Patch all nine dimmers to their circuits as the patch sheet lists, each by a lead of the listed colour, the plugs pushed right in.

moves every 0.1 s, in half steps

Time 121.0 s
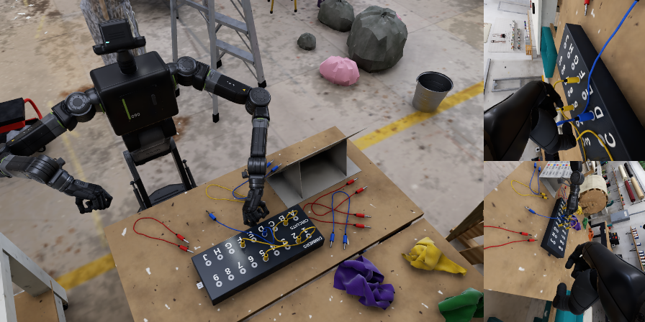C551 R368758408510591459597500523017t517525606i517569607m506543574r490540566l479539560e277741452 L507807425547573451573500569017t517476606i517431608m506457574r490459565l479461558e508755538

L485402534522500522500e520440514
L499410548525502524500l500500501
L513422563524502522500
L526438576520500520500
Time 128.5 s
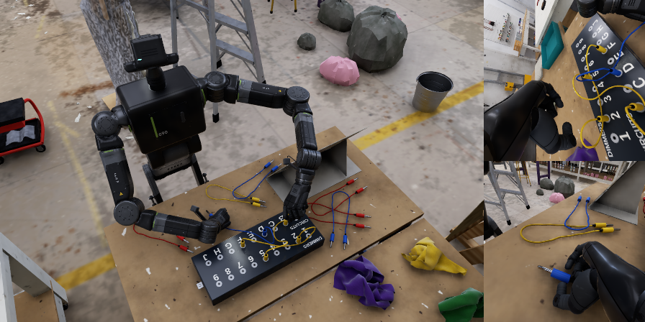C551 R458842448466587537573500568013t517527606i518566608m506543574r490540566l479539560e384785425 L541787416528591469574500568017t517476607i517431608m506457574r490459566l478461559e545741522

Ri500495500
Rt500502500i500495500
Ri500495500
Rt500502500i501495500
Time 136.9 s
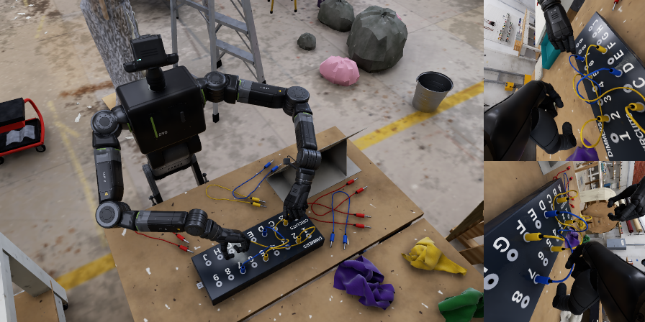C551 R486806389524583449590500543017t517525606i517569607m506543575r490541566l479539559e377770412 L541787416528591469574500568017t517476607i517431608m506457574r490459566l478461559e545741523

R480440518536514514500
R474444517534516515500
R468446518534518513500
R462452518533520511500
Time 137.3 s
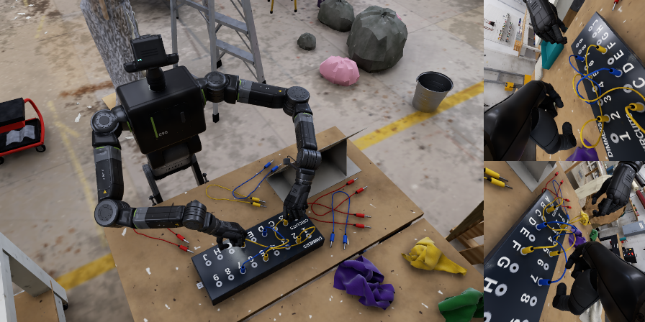C551 R481795393511594469594500533017t517525606i517569607m506543575r490541566l479539559e379764410 L541787416528591469574500568017t517476607i517431608m506457574r490459566l478461559e545741523

R458454517533524509500
R454458517531526509500
R452462517529526507500
R452468517529528505500
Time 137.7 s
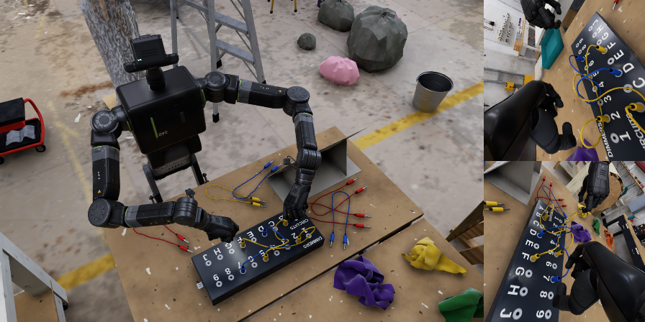C551 R472787397502599489599500516017t517525606i517569607m506543575r490541566l479539559e374761408 L541787416528591469574500568017t517476607i517431608m506457574r490459566l478461559e545741523

R450470517526530503500e461492494
R448478518524532501500
R448484518524532499500
R448496518524532499500
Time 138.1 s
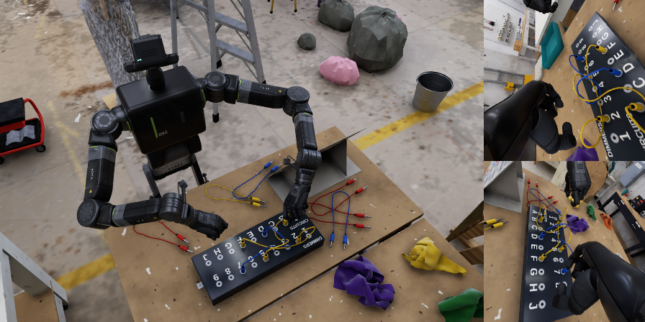C551 R462783401500600507600500494017t517525606i517569607m506543575r490541566l479539559e365761407 L541787416528591469574500568017t517476607i517431608m506457574r490459566l478461559e545741523

R447502516522534498500
R450510517520536496500
R453516515518536496500
R457522515516536496500
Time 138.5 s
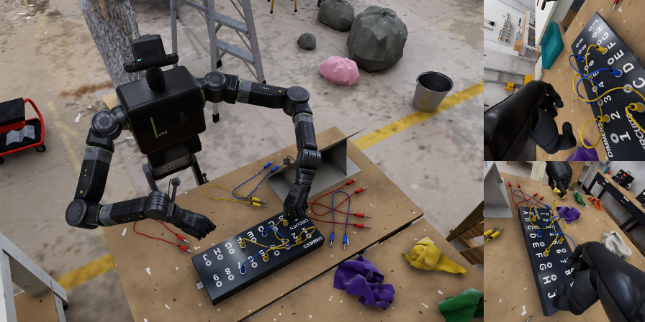C551 R452784405506598520595500470017t517525606i517569607m506543575r490541566l479539559e353765410 L541787416528591469574500568017t517476607i517431608m506457574r490459566l478461559e545741523

R459524514514536495500
R461528514513536493500
R465530512511538493500
R467532512509538493500
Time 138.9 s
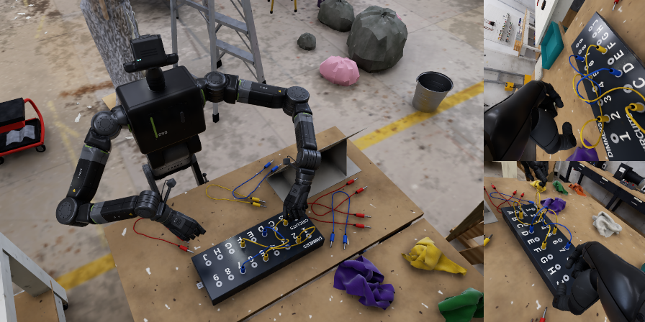C551 R445790407516595526584500446017t517525606i517569607m506543575r490541566l479539559e342769415 L541787416528591469574500568017t517476607i517431608m506457574r490459566l478461559e545741523

R469530511509538493500
R471532511509538493500
R473530511507538493500
R475530511505538493500
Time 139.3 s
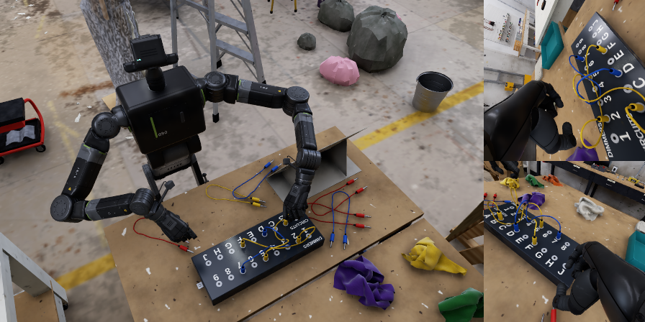C551 R440797409528592526567500426017t517525606i517569607m506543575r490541566l479539559e333774421 L541787416528591469574500568017t517476607i517431608m506457574r490459566l478461559e545741522

R475530509505540493500
R475532509503540494500
R477532508504540496500
R479530510502540496500
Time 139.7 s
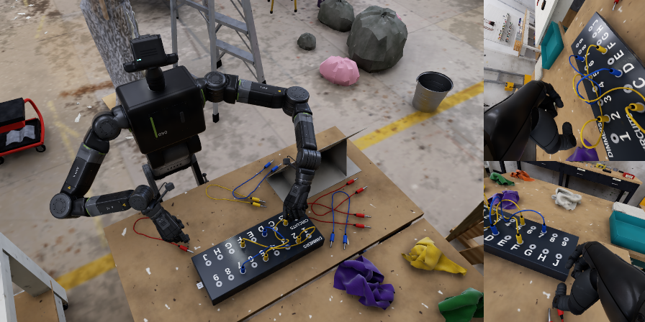C551 R436803411539590519544500410017t517525606i517569607m506543575r490541566l479539559e329779428 L541787416528591469574500568017t517476607i517431608m506457574r490459566l478461559e545741522

R479530510502540496500
R479530508501540494500
R481528508502538496500
R481530508500540496500e508534535
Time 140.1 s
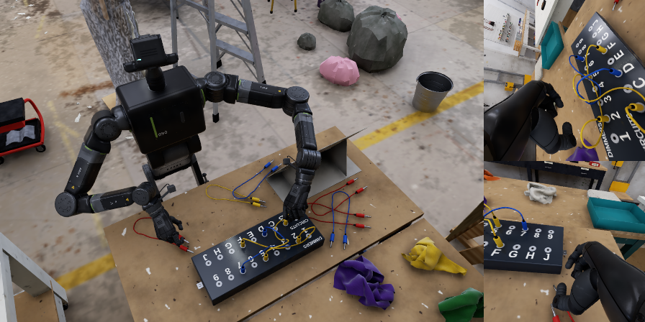C551 R432809412546589508517500401017t517525606i517569607m506543575r490541566l479539559e328787436 L541787416528591469574500568017t517476607i517431608m506457574r490459566l478461559e545741522

R483530508500540496500
R485530508500540496500
R487530507500540498500
R487530507500540498500
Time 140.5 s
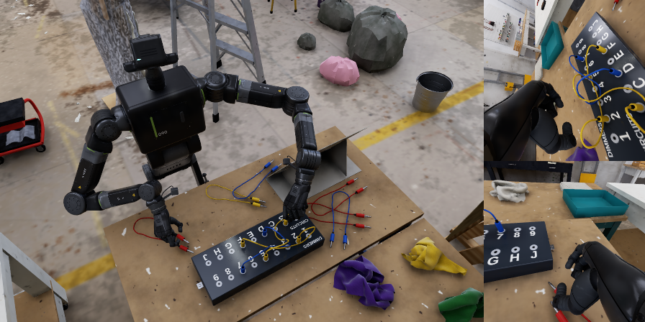C551 R429815412549587495489500401017t517525606i517569607m506543575r490541566l479539559e332794444 L541787416528591469574500568017t517476607i517431608m506457574r490459566l478461559e545741522

R489530507500540498500
R490534505500540500500e534534533
R492540503498536500500
R494562503498524500500
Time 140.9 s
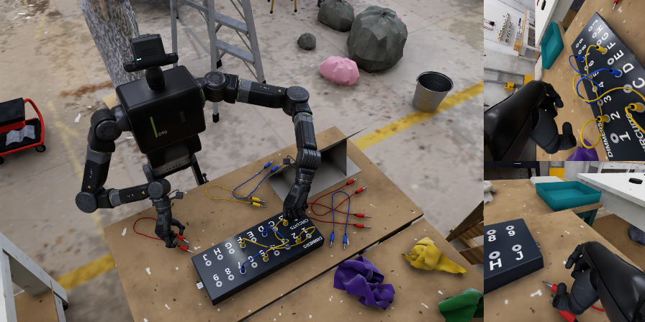C551 R427823413546587481463500407017t517525606i517569607m506543575r490541566l479539559e338801451 L541787416528591469574500568017t517476607i517431608m506457574r490459566l478461559e545741522

R494580503
R494560501
hold
hold
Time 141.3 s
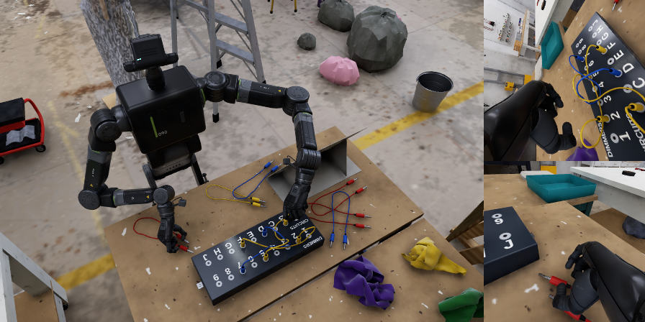C551 R427834413545587479459500409017t517525606i517569607m506543575r490541566l479539559e337803456 L541787416528591469574500568017t517476607i517431608m506457574r490459566l478461559e545741522

hold
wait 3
R500498498
hold
hold
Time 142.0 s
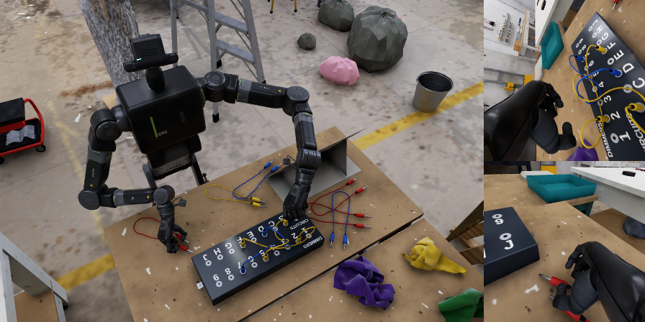C551 R427834413545587479459500409017t517525606i517569607m506543575r490541566l479539559e337803455 L541787416528591469574500568017t517476607i517431608m506457574r490459566l478461559e545741522

hold
R499514506500504500500e504504504
R501530512502510500500e511510511
R501534510
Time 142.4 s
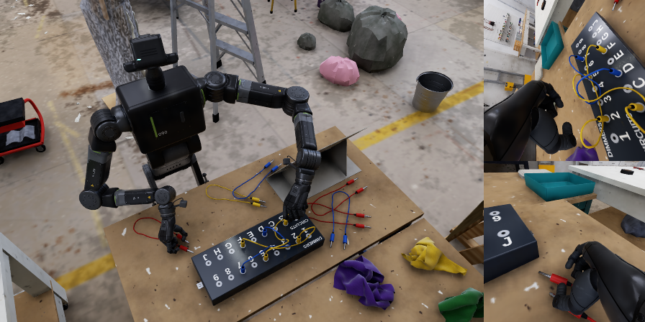C551 R427837414545587478456500410017t517525606i517569607m506543575r490541566l479539559e338804456 L541787416528591469574500568017t517476607i517431608m506457574r490459566l478461559e545741522

R500526504500504498500
R501516506
R503506512
R506506515
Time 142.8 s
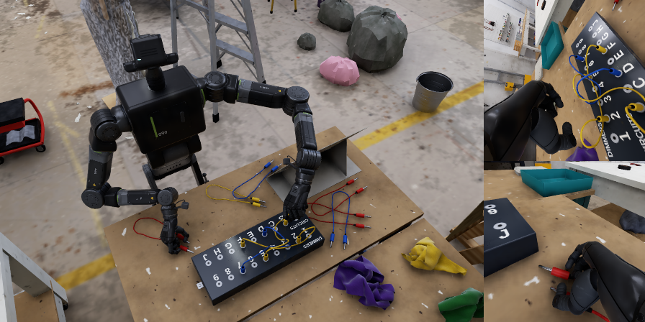C551 R428840415545586477455500411016t517525606i517569607m506543575r490541566l479539559e339805458 L541787416528591469574500568017t517476607i517431608m506457574r490459566l478461559e545741522

R506512515
R503512512
R501508506500500502500
Rt497497502
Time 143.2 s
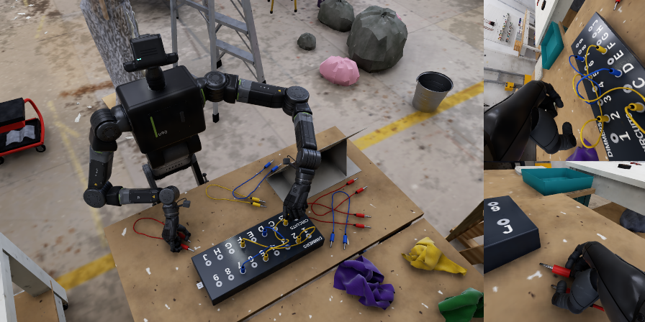C551 R429841417545586477454500411014t519528605i517569607m506543575r490541566l479539559e340805460 L541787416528591469574500568017t517476607i517431608m506457574r490459566l478461559e545741522

hold
Rt496496503
Rt496495503
R498504504
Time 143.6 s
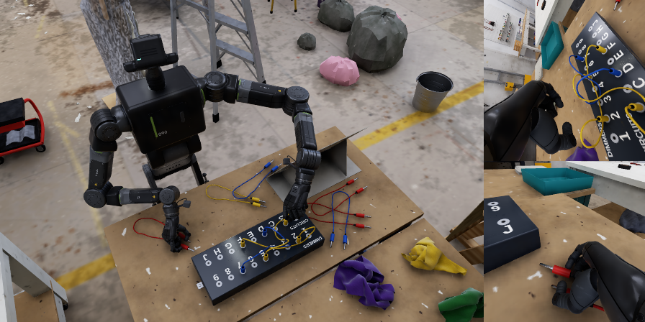C551 R429841417545587477454500411014t519527605i517569607m506543575r490541566l479539559e340805459 L541787416528591469574500568017t517476607i517431608m506457574r490459566l478461559e545741522

R499500506t496494503
R503500512t495494503
R506502517
R506506517t496495502
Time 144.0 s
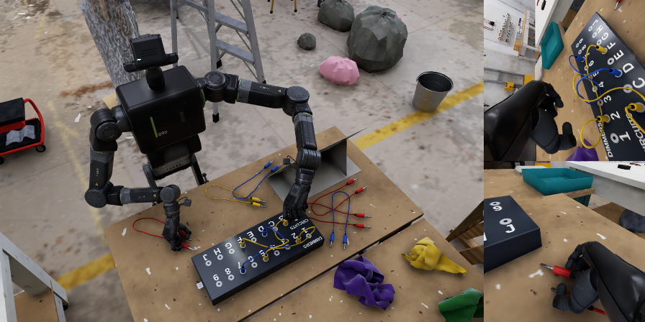C551 R430841418545587477454500411017t517525607i517569607m506543575r490541566l479539559e341806460 L541787416528591469574500568017t517476607i517431608m506457574r490459566l478461559e545741522

R503510512
R498512504t497496501
hold
hold
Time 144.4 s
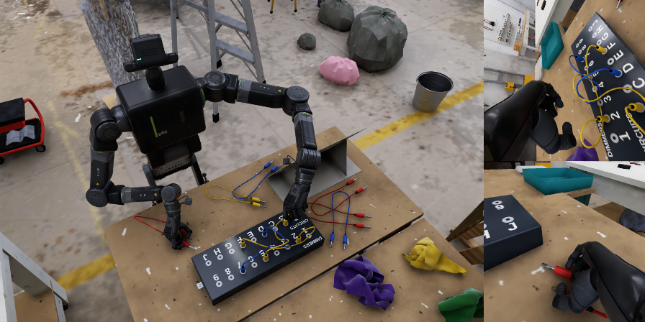C551 R430841419545586477454501411016t517525606i517569607m506543575r490541566l479539559e342806461 L541787416528591469574500568017t517476607i517431608m506457574r490459566l478461559e545741522

hold
R498510502
R498504504
R501498506
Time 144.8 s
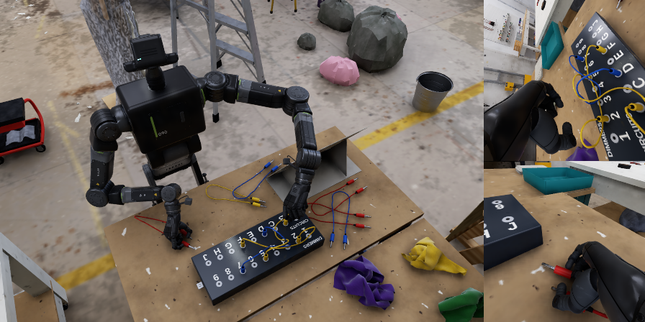C551 R430841420545587478454501411017t517524607i517569607m506543575r490541566l479539559e342806461 L541787416528591469574500568017t517476607i517431608m506457574r490459566l478461559e545741522

R505498514
R508500517e508502503
R504508516t499499500
R501512506t499500499
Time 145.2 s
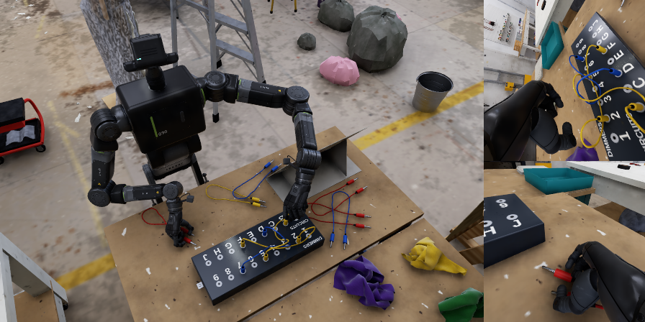C551 R432841422545587477454500411018t516523607i517569607m506543575r490541566l479539559e343807462 L541787416528591469574500568017t517476607i517431608m506457574r490459566l478461559e545741522

R498512502
Rt498500499
Rt498499500
Rt498499501
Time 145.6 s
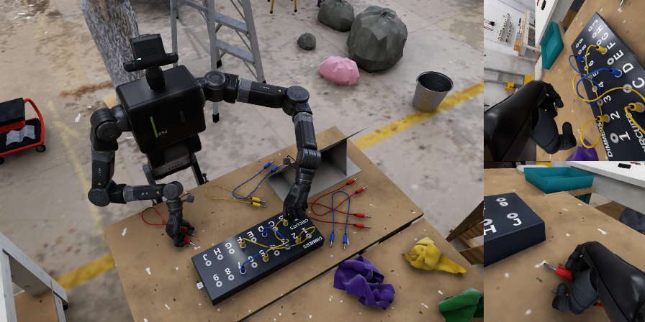C551 R432841423545587478454501411017t517524605i517569607m506543575r490541566l479539559e343807462 L541787416528591469574500568017t517476607i517431608m506457574r490459566l478461559e545741522

hold
hold
Rt497498501
hold
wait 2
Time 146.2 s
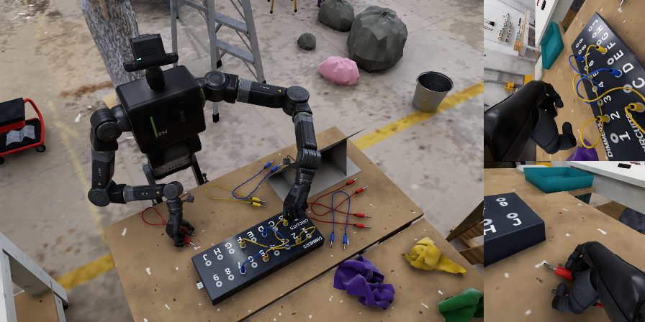C551 R432841423545587478454501411018t517524605i517569607m506543575r490541566l479539559e343807462 L541787416528591469574500568017t517476607i517431608m506457574r490459566l478461559e545741522

R494502501500506500500
R492496499500512500500
R487498493498516502500t497498501
R485500488498516502500
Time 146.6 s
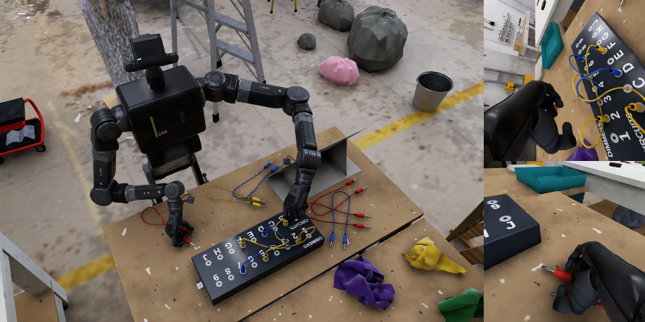C551 R430841422543587474447500415019t515522606i517569607m506543575r490541566l479539559e345808463 L541787416528591469574500568017t517476607i517431608m506457574r490459566l478461559e545741522

R487506489
R491510493
R494510497
Rt499500501
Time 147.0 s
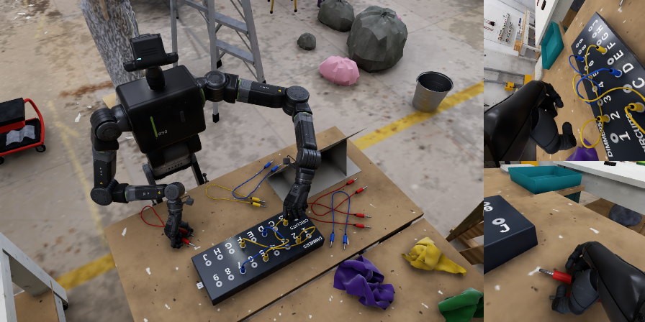C551 R429841420542587473445501416020t517521605i517569607m506543575r490541566l479539559e345808464 L541787417528591469574500568017t517476607i517431608m506457574r490459566l478461559e545741522

hold
R496508498
hold
hold
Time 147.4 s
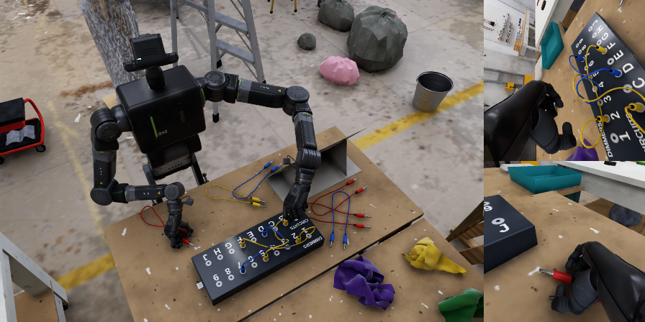C551 R429841420542587473445501416020t518522606i517569607m506543575r490541566l479539559e345808464 L541787416528591469574500568017t517476607i517431608m506457574r490459566l478461559e545741522

R494502499
R492498497t497500500
R487498491t497500500
R482502484t497500500
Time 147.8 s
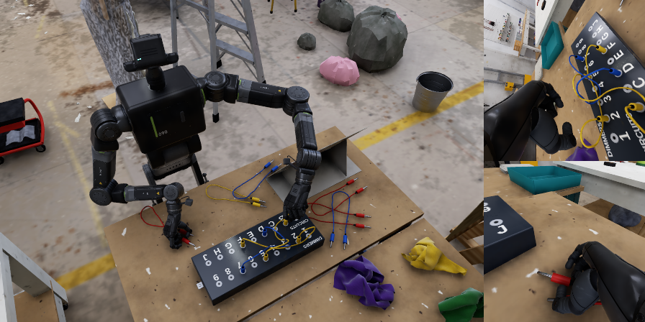C551 R428841419542587473445500416020t516521606i517569607m506543575r490541566l479539559e344808464 L541787416528591469574500568017t517476607i517431608m506457574r490459566l478461559e545741522

R480506478
R480508478e482492486
R482508480e484492486
R486508485
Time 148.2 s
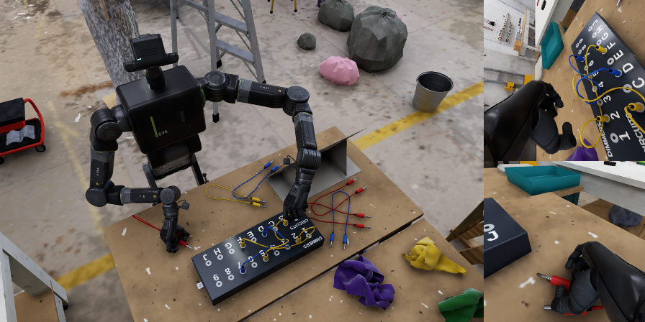C551 R425841415542587473445501417021t518520606i517569607m506543575r490541566l479539559e341806461 L541787416528591469574500568017t517476607i517431608m506457574r490459566l478461559e545741522

R491508495
R496508502
hold
Rt495501500
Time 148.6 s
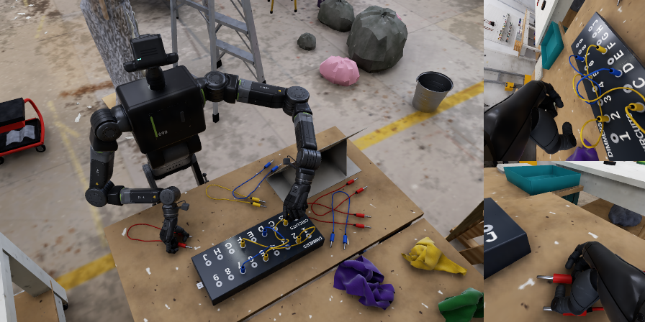C551 R425841415542587473445501417020t518521606i517569607m506543575r490541566l479539559e341806461 L541787416528591469574500567017t517476607i517431608m506457574r490459566l478461559e545741522

hold
hold
Rt494501500
Rt494501499
